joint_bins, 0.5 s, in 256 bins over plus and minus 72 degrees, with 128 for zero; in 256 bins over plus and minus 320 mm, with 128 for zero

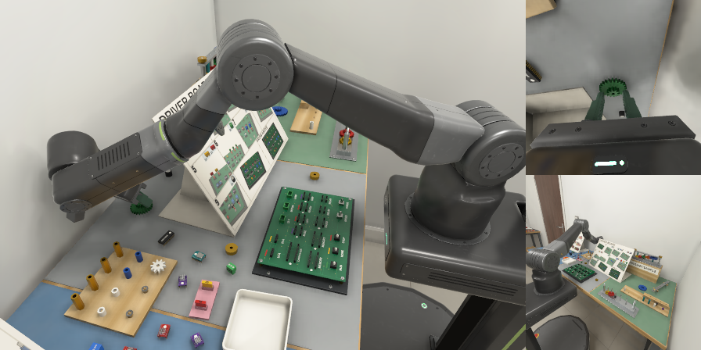R joints -21 75 40 -26 82 -51, 734 96 827, -8 -50 -86, 99 -16 0, 33. Torso joints 460. Camera 305 602 1372, 20 -76 -62, -97 -26 1

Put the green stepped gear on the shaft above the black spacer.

128 128 128 128 128 128 0 128
